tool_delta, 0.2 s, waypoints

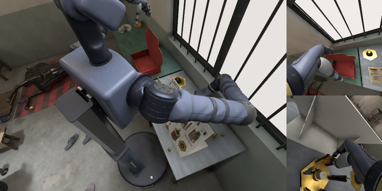R 262 807 499, -7 100 3, -98 -6 -18, 0, tips 16 36 124, 17 50 125, 6 45 63, -10 43 56, -22 42 51. L -53 382 879, 0 100 0, -67 0 -74, 96, tips 15 12 123, 21 -106 124, 4 -106 125, -13 -107 122, -28 -104 102. Base. Camera 1733, -11 79 60, 99 14 0

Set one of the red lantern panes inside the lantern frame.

R499500500t500497500i499503500m500500500r500500500l500500500 L499499500 B500500500
